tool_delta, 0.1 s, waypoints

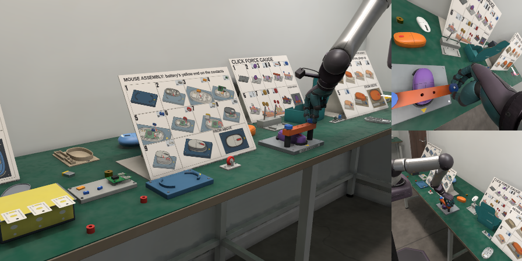R 409 297 1247, 0 100 0, -6 0 100, 14, tips 11 31 123, 26 61 125, 4 59 124, -10 43 56, -22 42 51. Base. Camera 1187, 0 27 96, 100 -1 0

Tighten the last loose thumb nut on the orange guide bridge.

R501500500500501516486t517536483i494479491m501486493r500499501l501499501 B500500500
